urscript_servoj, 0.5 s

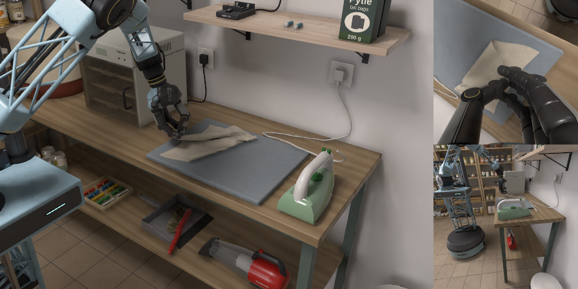R joints -57 44 51 105 -66 60 -62, 110 683 949, 32 13 -94, -87 -36 -34, 0, tips 0 -6 175, 30 -8 173, 0 15 180, -30 -8 173. Torso joints 488. Camera 965 -274 1631, -51 70 -50, 81 59 0
servoj([-0.9882, 0.7707, 0.8878, 1.8370, -1.1485, 1.0416, -1.0747])
rq_move(255)
set_thumb([0.000, -0.006, 0.175])
set_index([0.030, -0.008, 0.173])
set_middle([0.000, 0.015, 0.180])
set_ring([-0.030, -0.008, 0.173])
set_torso([0.488])

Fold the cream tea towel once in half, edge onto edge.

servoj([-0.9761, 0.7592, 0.9046, 1.8002, -1.1170, 1.0684, -1.1319])
set_thumb([0.000, 0.011, 0.165])
set_index([0.030, -0.009, 0.173])
set_middle([0.000, -0.004, 0.173])
